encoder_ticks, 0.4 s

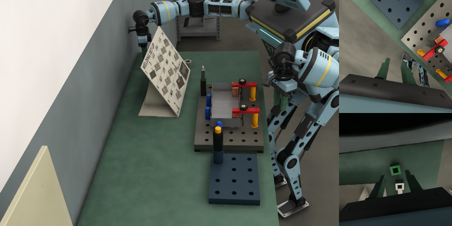R joints 117 52 -94 50 -87 87 -159, 597 -539 74, 0 0 -100, -40 -92 0, 52. L joints 133 77 -81 117 105 -110 42, 391 399 237, 1 0 -100, 0 -100 0, 31. Torso joints 406. Base. Camera 1217 1446 1165, -28 -76 -59, -92 39 -7
3377,2642,979,2613,1056,3037,241,52,3561,2928,1127,3377,3240,794,2529,31,406,0,0,2048

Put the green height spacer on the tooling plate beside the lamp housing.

3336,2625,977,2588,1054,3001,250,52,3561,2928,1127,3377,3240,794,2529,31,406,0,0,2048
